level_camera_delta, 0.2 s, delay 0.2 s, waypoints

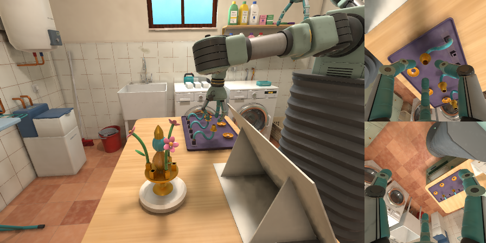R 587 -119 1034, 0 100 0, -88 0 -48, 142, tips 0 -82 147, 71 41 147, -71 41 147. L 149 304 791, -3 100 0, -100 -3 -7, 46, tips 0 31 147, 27 -15 146, -27 -15 147. Base. Camera 452, -1 38 93, 100 2 0

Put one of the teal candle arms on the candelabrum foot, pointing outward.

R501499500500500500500 L498508500500500500501t500500500i500500500m500500500 B500500500
